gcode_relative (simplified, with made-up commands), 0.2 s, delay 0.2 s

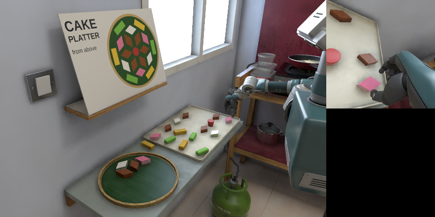R 313 -635 63, 1 -1 -100, 71 -71 1, 27, tips 15 18 125, 15 76 126, 6 43 74, -10 40 66, -22 39 59. Base. Camera 238 673 666, 31 -85 -42, -94 -34 1

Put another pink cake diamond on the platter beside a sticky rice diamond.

G91 G1 X-1.1 Y1.5 Z-12.3 A-0.3 B0.4 C-0.3 S30.5
